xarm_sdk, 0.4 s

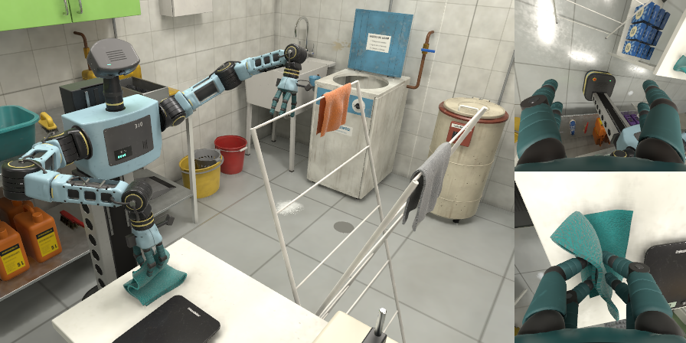R 546 -265 920, 12 -1 -99, 99 -10 12, 2, tips 19 -12 130, 19 6 131, -19 13 132, -19 -6 132. L 468 450 1155, 3 -33 -94, 22 -92 33, 112, tips 19 66 131, 19 -66 131, -19 -66 131, -19 66 131. Camera 1311 -775 1701, -54 69 -48, 78 62 2
right.set_servo_cartesian([546.1, -265.3, 920.2, 173.1, -0.2, 84.3])
right.set_gripper_position(17)
right.move_thumb(18.6, -12.4, 130.1)
right.move_index(18.6, 6.1, 131.5)
right.move_middle(-18.6, 13.2, 132.4)
right.move_ring(-18.6, -6.4, 132.0)
left.set_servo_cartesian([467.8, 449.6, 1155.0, 160.7, 2.8, 12.6])
left.set_gripper_position(850)
left.move_thumb(18.6, 66.1, 131.0)
left.move_index(18.6, -66.1, 131.0)
left.move_middle(-18.6, -66.1, 131.0)
left.move_ring(-18.6, 66.1, 131.0)

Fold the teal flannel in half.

right.set_servo_cartesian([550.4, -264.3, 918.5, 183.2, -0.7, 76.6])
right.set_gripper_position(0)
right.move_thumb(18.7, -2.2, 126.3)
right.move_index(18.6, -14.2, 120.3)
right.move_middle(-18.6, -10.9, 120.9)
right.move_ring(-18.6, 15.5, 120.1)
left.set_servo_cartesian([468.1, 449.4, 1154.8, 160.7, 2.8, 12.6])
